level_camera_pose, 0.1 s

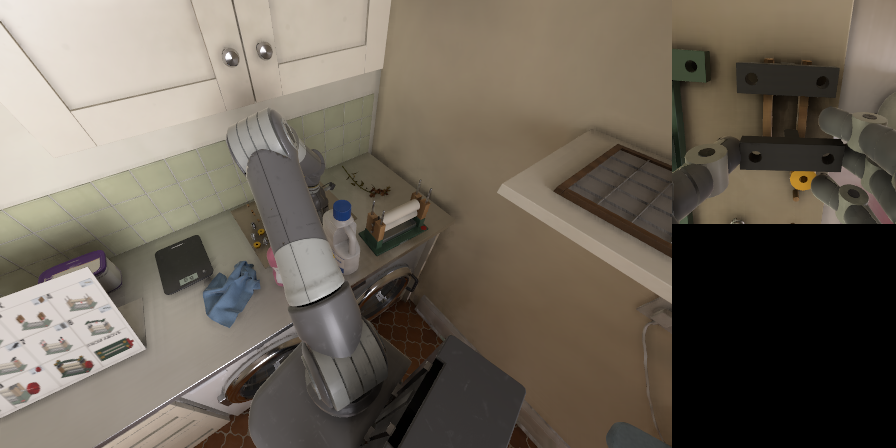R -87 800 704, 0 100 0, 57 0 -82, 75, tips 0 -44 176, 30 35 177, 0 54 179, -30 35 177. Base. Head -49 49. Camera 862, 0 76 65, 100 0 0
R478700426500600500557500418075t500500500i500500500m500500500r500500500 B500500500 E500500

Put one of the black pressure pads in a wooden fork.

R478695426500600500558500418060t500502500i500506501m500484499r500506501 E501500
